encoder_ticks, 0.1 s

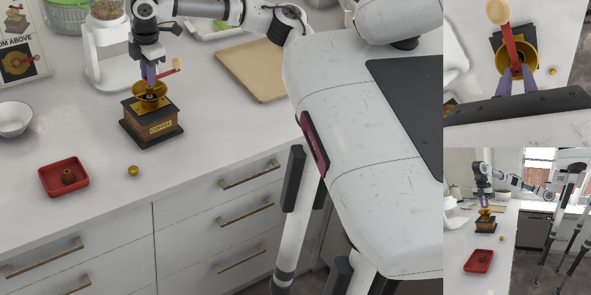R joints -8 104 -84 79 103 -98 -27, 621 435 188, -1 0 -100, -90 -44 1, 21. Torso joints 681. Camera -622 502 1116, 71 -16 -69, -18 -98 5
1961,3234,1089,2952,3224,931,1741,21,681

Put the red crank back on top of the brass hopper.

1961,3230,1087,2955,3220,933,1743,0,681
